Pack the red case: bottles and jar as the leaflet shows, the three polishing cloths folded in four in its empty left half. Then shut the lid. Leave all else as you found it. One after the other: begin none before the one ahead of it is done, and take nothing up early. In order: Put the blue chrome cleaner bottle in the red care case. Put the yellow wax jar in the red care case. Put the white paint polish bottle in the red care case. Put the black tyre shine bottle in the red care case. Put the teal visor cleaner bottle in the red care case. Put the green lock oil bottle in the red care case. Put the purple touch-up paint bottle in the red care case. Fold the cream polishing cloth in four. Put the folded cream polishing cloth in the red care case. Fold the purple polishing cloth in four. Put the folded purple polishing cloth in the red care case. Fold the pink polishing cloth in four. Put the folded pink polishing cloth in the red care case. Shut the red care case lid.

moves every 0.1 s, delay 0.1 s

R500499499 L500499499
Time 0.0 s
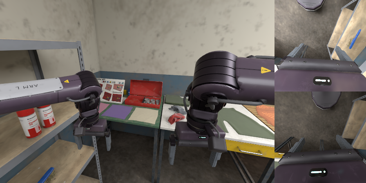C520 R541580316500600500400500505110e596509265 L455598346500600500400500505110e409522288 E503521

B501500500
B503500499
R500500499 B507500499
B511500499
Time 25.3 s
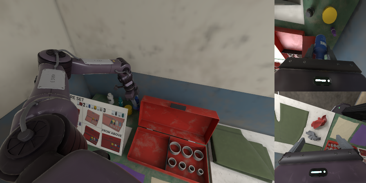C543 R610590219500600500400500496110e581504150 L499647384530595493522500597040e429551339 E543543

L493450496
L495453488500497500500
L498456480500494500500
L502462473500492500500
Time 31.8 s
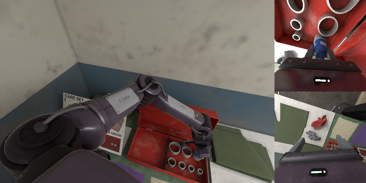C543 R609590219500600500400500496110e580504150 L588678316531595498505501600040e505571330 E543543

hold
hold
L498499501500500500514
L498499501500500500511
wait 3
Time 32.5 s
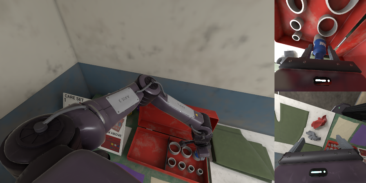C543 R609590219500600500400500496110e580504150 L588678316531595498505501600051e505571330 E543543

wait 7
L499499499
hold
hold
hold
L495490500
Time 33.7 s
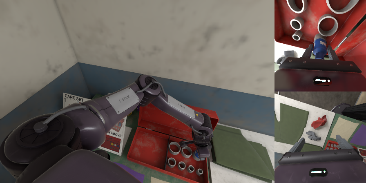C543 R609590219500600500400500496110e580504150 L588678316531595498505501600051e505570330 E543543

L491478500
L486466502
L481459504500500500503
L477457508e478472517
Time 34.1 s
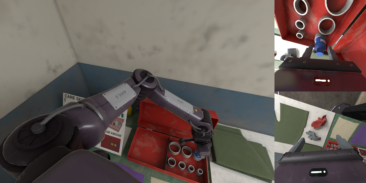C543 R609590219500600500400500496110e580504150 L585669316531595498505500600051e500565334 E543543

L473459511500500501507
L472461513
L471463514500500500506
L469466515
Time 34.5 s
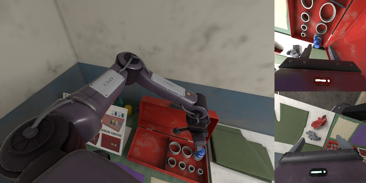C543 R609590219500600500400500496110e580504150 L576653320531595498505500600058e488554342 E543543

L466469516500499501500e466480508
L462474518500498502500e464482506
L459479520500497502504e462488504
L457483521499497503500e461492502
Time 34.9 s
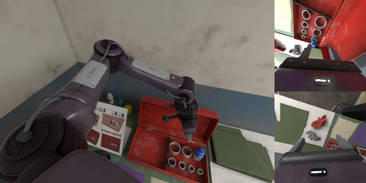C543 R609590219500600500400500496110e580504150 L560637328530595499503500600061e472545346 E543543

L457484522499496503500e459494500
L457484522500496502500e459495497
L457484521500497502504e461495494
L457484521500496503500
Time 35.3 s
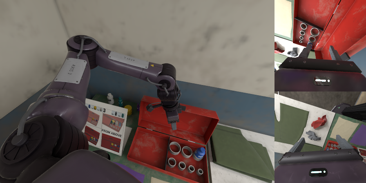C543 R609590219500600500400500496110e580504150 L542630337527596500498500600065e452542346 E543543

L457484520500496503500
L458484520500496503500
L458484522500496503503
L460486523500497502500
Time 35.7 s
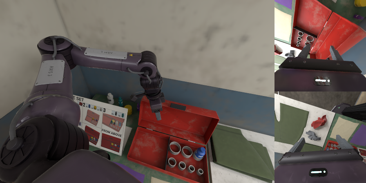C543 R609590219500600500400500496110e580504150 L523623347523597502492500600069e435542341 E543543

L461488526500497502500
L464493531
L469498535e486501492
L471500538
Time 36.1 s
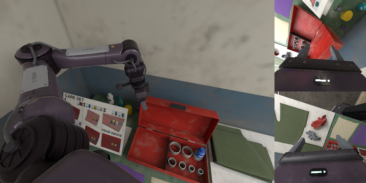C543 R610590219500600500400500496110e581504150 L507618359521598502488500599072e422545335 E543543

L472501540
L472503539
L472504538
L474510533
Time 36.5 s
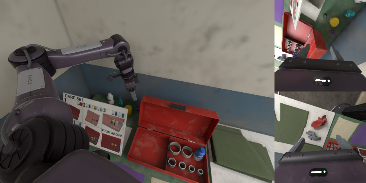C543 R610590219500600500400500496110e581504150 L494619376521598502488501599072e419547333 E543543

L478517527
L482529520
L485538514
L487543510
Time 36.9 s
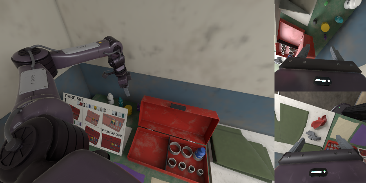C543 R610590219500600500400500496110e581504150 L484628389521598502488501599072e420548334 E543543

L489545509
L490546508e512505508
L493545506
L498545504
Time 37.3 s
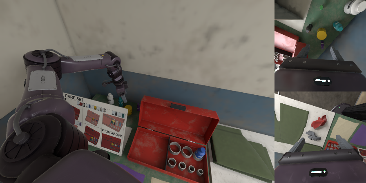C543 R610590219500600500400500496110e581504150 L479648394520598502488501599072e424551337 E543543

L504547502
L508547501
L510545499
L509536498
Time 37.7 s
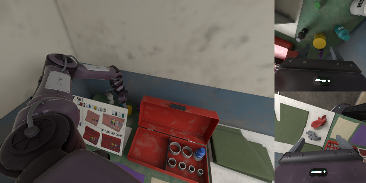C543 R610590219500600500400500496110e581504150 L480669396520598502488500599072e434557341 E543543

L507525498
L503513499
hold
hold
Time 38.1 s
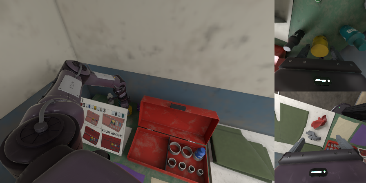C543 R609590219500600500400500496110e581504150 L482681396520598502488500599072e440564342 E543543

hold
hold
hold
L501499499
L502498498
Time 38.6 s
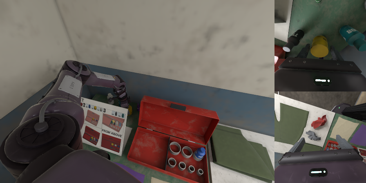C543 R610590219500600500400500496110e581504150 L482681396521598502488500599072e440564343 E543543

L501498498
hold
hold
L500499499500500500472
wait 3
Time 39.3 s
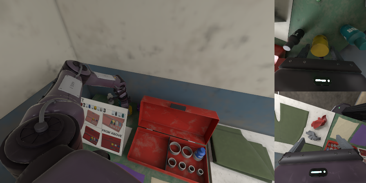C543 R610590219500600500400500496110e581504150 L483681396521598502488500599072e441563343 E543543

hold
hold
hold
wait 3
L499489499
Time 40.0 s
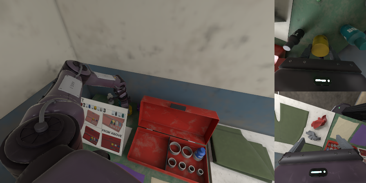C543 R610590219500600500400500496110e581504150 L483681396521598502488500599057e441563343 E543543

L499477499
L498463500
L498454499
L499450498
